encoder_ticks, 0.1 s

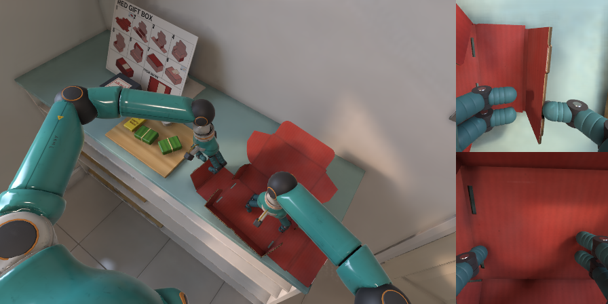R joints 98 44 -77 94 84 -81 -18, 509 -66 839, 5 1 -100, 2 100 1, 97, tips 0 -58 145, 12 56 146, -12 56 146. L joints 99 63 -79 94 97 -77 -44, 528 182 879, -1 -11 -99, 10 99 -11, 25, tips 0 19 125, 12 -23 131, -12 -23 131. Torso joints 431. Base. Camera 158 -110 1645, 49 29 -82, 59 -80 7
3161,2552,1167,3113,3000,1127,1843,97,0,-58,145,12,56,146,-12,56,146,3174,2765,1153,3120,3157,1174,1551,25,0,19,125,12,-23,131,-12,-23,131,431,0,0,2048

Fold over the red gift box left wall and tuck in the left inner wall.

3154,2550,1161,3111,2992,1134,1843,94,0,-55,146,12,56,147,-12,56,146,3182,2744,1156,3118,3158,1170,1572,22,0,17,127,12,-22,130,-12,-22,130,430,0,0,2048
